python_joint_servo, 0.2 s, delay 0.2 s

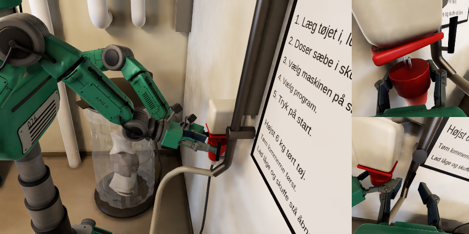R joints 148 -11 9 107 16 34 -12, 684 -169 1257, 95 5 -30, 8 -99 10, 40. L joints 113 -13 26 68 -12 42 -11, 764 -78 1181, 86 -51 -1, -51 -86 0, 69. Torso joints 430. Camera 569 -758 1718, 3 85 -53, 100 -1 5
right.servo_j([2.576, -0.191, 0.156, 1.870, 0.278, 0.591, -0.215])
right.gripper.move(0.040)
left.servo_j([1.964, -0.222, 0.455, 1.192, -0.206, 0.741, -0.193])
left.gripper.move(0.069)
torso.move(0.430)

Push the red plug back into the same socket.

right.servo_j([2.657, -0.188, 0.177, 1.977, 0.282, 0.617, -0.206])
left.servo_j([1.990, -0.220, 0.459, 1.203, -0.195, 0.716, -0.192])
left.gripper.move(0.060)
